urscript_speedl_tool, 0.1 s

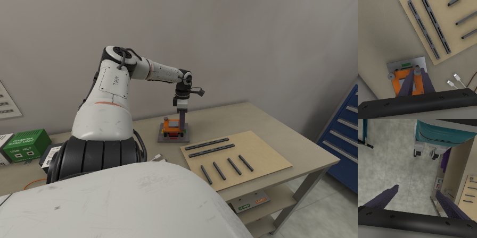R 319 188 -83, 0 100 0, -34 0 94, 128. L 17 459 642, -1 100 0, -5 0 -100, 23. Base. Head 70 33. Camera 1393, 0 54 84, 100 0 0

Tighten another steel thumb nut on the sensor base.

speedl(in_tool([0.000, 0.000, 0.000, 0.00, 0.00, 0.00]), a=5) # right
rq_move(0) # right
speedl(in_tool([0.000, 0.000, 0.000, 0.01, 0.00, 2.08]), a=5) # left
rq_move(254) # left
set_base([0.000, 0.000, 0.00])
set_head([0.00, 0.00])
